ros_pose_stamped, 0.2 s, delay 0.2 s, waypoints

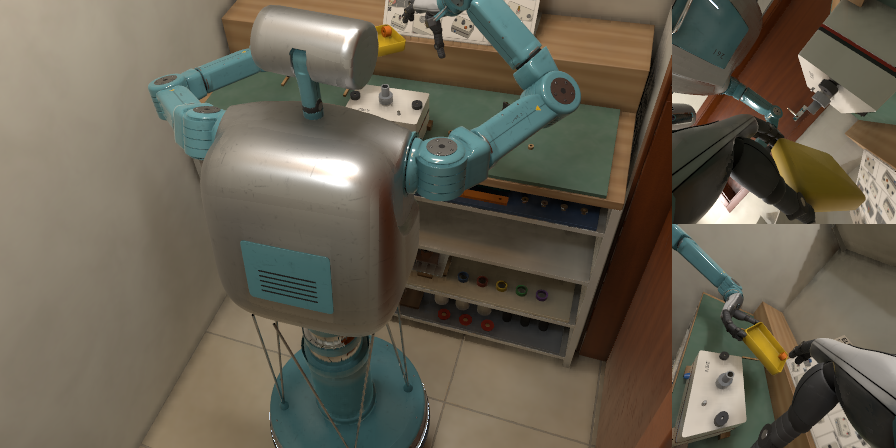R 531 -102 1123, 10 12 -99, 67 73 15, 96, tips 15 -25 116, 21 119 116, 4 119 117. L 569 106 1044, 66 -74 12, 74 67 0, 96, tips 12 7 124, 21 -104 124, 4 -104 127. Base. Camera -766 -414 1984, 60 28 -74, 32 -94 -10
right_pose: {position: {x: 0.5315, y: -0.1015, z: 1.1231}, orientation: {x: 0.364, y: 0.928, z: 0.072, w: 0.024}}
right_gripper: {position: 0.0960}
right_thumb: {thumb_x: 0.0149, thumb_y: -0.0246, thumb_z: 0.1160}
right_index: {index_x: 0.0212, index_y: 0.1192, index_z: 0.1158}
right_middle: {middle_x: 0.0039, middle_y: 0.1194, middle_z: 0.1169}
left_pose: {position: {x: 0.5689, y: 0.1058, z: 1.0444}, orientation: {x: 0.271, y: 0.604, z: -0.304, w: 0.685}}
left_gripper: {position: 0.0960}
left_thumb: {thumb_x: 0.0124, thumb_y: 0.0074, thumb_z: 0.1241}
left_index: {index_x: 0.0213, index_y: -0.1037, index_z: 0.1236}
left_middle: {middle_x: 0.0043, middle_y: -0.1035, middle_z: 0.1266}
base: {forward: 0.0000, left: 0.0000, turn_left: 0.000}

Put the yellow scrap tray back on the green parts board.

right_pose: {position: {x: 0.5456, y: -0.0783, z: 1.1220}, orientation: {x: 0.368, y: 0.928, z: 0.052, w: 0.009}}
right_thumb: {thumb_x: 0.0151, thumb_y: -0.0268, thumb_z: 0.1146}
right_index: {index_x: 0.0212, index_y: 0.1162, index_z: 0.1178}
right_middle: {middle_x: 0.0039, middle_y: 0.1164, middle_z: 0.1189}
left_pose: {position: {x: 0.5676, y: 0.1024, z: 1.0443}, orientation: {x: 0.265, y: 0.599, z: -0.309, w: 0.690}}
left_gripper: {position: 0.0817}
left_thumb: {thumb_x: 0.0113, thumb_y: -0.0148, thumb_z: 0.1272}
left_index: {index_x: 0.0219, index_y: -0.0936, index_z: 0.1263}
left_middle: {middle_x: 0.0043, middle_y: -0.0895, middle_z: 0.1267}
base: {forward: -0.0006, left: 0.0000, turn_left: 0.000}
